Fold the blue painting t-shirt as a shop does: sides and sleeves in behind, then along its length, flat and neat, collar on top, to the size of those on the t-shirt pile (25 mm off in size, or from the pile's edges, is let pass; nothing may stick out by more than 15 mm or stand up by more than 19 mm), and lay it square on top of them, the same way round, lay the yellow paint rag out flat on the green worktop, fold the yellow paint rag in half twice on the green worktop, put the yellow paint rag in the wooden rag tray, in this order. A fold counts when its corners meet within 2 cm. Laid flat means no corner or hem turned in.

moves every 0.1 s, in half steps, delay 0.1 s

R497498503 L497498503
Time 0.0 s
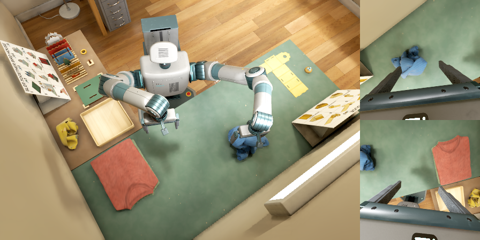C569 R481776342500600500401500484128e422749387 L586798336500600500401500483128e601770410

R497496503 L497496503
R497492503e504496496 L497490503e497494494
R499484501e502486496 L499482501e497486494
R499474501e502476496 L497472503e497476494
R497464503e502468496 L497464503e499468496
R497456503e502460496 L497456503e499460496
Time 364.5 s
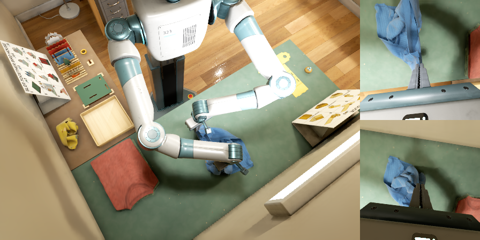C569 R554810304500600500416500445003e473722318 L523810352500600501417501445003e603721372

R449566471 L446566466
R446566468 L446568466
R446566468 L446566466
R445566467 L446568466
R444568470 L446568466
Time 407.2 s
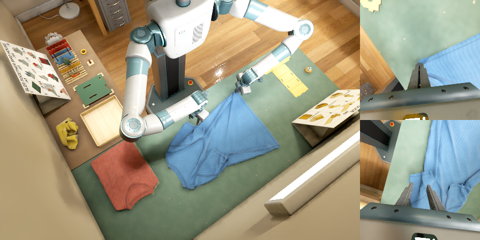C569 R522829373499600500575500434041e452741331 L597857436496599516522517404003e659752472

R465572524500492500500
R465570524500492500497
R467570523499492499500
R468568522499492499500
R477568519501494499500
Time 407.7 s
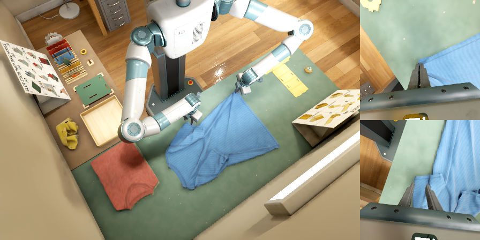C569 R516843378500600500579500438038e448752333 L597857436496599516522517404003e659752472

R484566518e498542507
R490568515500498500500
R492564512
R495550510
R496532507
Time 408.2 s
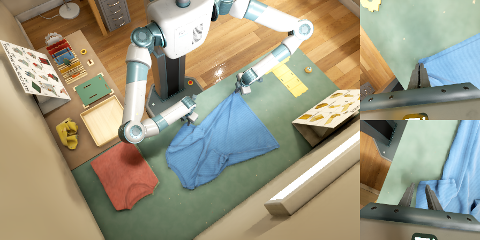C569 R513858381500600500580500440038e449762335 L597857435496599516522517404003e659752472

R496520504
R499514501
R499510501
R500504500500500500494
hold
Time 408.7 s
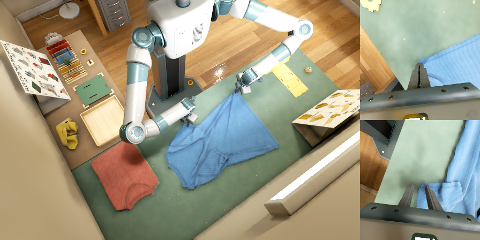C569 R512862381500600500580500440037e449764335 L597857436496599516522517404003e659752472

R501500499500500500491
R503500497
R503500497500500500494
R503500497
R503500497500500500495
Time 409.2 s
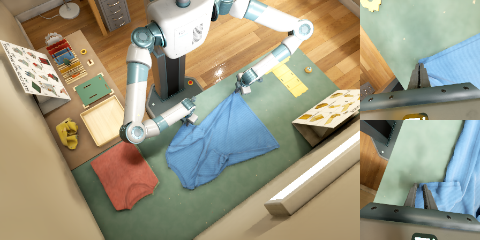C569 R513862380500600500580500440021e449764335 L597857436496599516522517404003e659753472

R503500497
R503500497500500500495
R503500497
R504500496500500500497
hold
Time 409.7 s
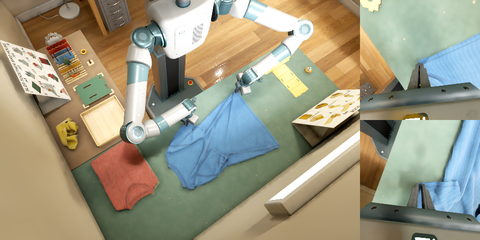C569 R514862380500600500580500440006e449763335 L597857436496599516522517404003e659753472

R503502497500500500495
R503502497
R503502497
hold
R499496499 L500498500
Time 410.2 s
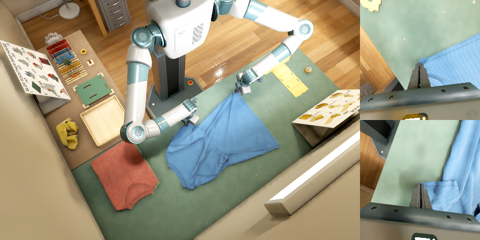C569 R515862379500600500580500440003e450763335 L597857436496599516522517404003e659752472

R489476494500504500500 L500494500499494499500
R476452489500508500500 L501488499499490499500
R468430486500510500500 L499484499496486498500
R464422487500510500500e455442496 L499484499496484498500
R464422487499508501500 L499484499496484498500
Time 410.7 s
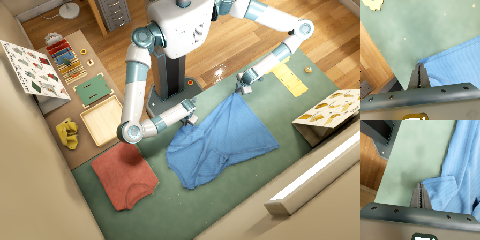C569 R511854377500600500577500437003e443756334 L597856435496599515528515405003e660752473

R464422487499510501500 L501484499497484500500
R465424483500510500500 L503484494496486498500
R465424478500512500500 L506482492496486498500
R464424476500512500500 L507478490494486497500
R464426476501514501500 L507478490494486497500
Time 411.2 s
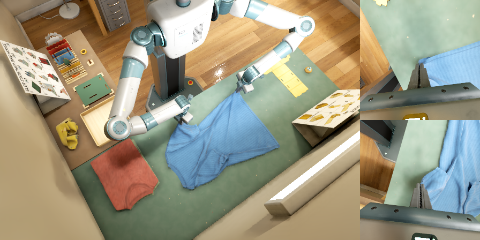C569 R504838373501600500572499431003e430745335 L598852434495599511538512408003e660750476

R464428476501514501500 L509478489494486497500
R467430473499514501500 L509478489494486497500
R476438471499512501500 L512478486494488497500
R488446467500512500500 L513478485493488496500
R498454466501510501500 L516480482492490494500
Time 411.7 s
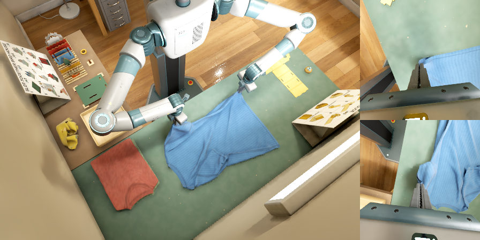C569 R497823367500600500565500424003e419736338 L600848431496600507547508412003e661748478

R503458462500510500500e488468505 L518480478492490494500
R506458462499510501500 L518480478490490495500
R506458462500510500500 L519480477492490497500
R514466459 L518484478494492497500
R523474457 L516486479497494497500
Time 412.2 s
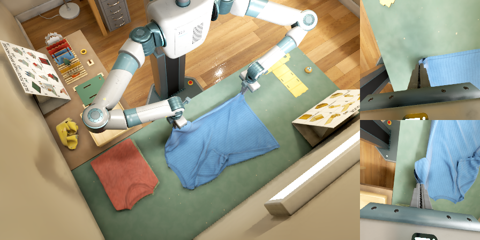C569 R498814359500600500560500420003e417730339 L604844426499600501554501416003e662746480

R531480454 L515490478499494499500e499488490
R534482455 L515490478499494499500
R534484455 L518490478500494500500
R531484457 L516490479500494500500
R522488471
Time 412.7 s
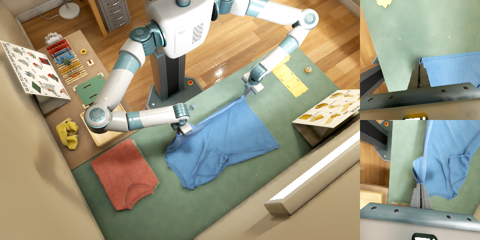C569 R505810348500600501559501419003e422728337 L607842421500600500558500418003e662743478

hold
L500498500
hold
hold
hold
